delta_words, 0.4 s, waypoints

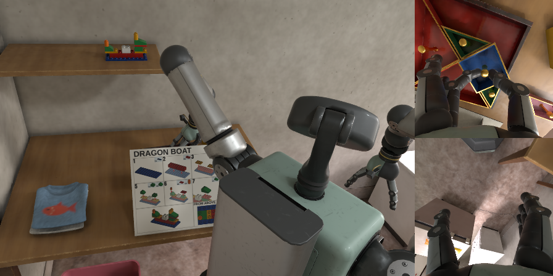R 614 713 814, 0 100 0, -66 0 75, 126, tips 0 -75 145, 23 74 147, 0 74 147, -23 74 147. L -17 842 1177, -16 97 17, 83 4 56, 10, tips 0 16 144, 23 -80 145, 0 -12 146, -23 -77 145. Base. Camera 929, 5 55 83, 100 -8 0

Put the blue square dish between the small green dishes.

R right 0 tipaway 0i500500500m500500500r500500500 L down 22 tipright 1 close 10t500490497i500500500m500514494r500500500 B500500500
